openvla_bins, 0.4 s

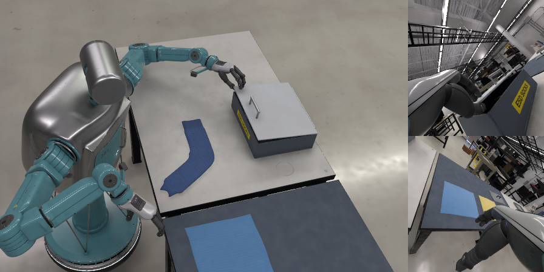R -181 268 1388, -6 66 74, 92 33 -22, 93, tips 15 -7 124, 22 101 125, 4 101 125. L 141 -203 1880, 55 81 19, -62 25 74, 15, tips 15 -33 124, 21 -62 125, 4 -62 125. Base. Camera 1379, 6 -66 -75

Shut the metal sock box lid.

128 128 128 128 128 128 247 128 128 128 128 128 128 128 128 128 119 124 131 128 128 128 34 128 128 128 128 128 128 128 128 128 128 128 128
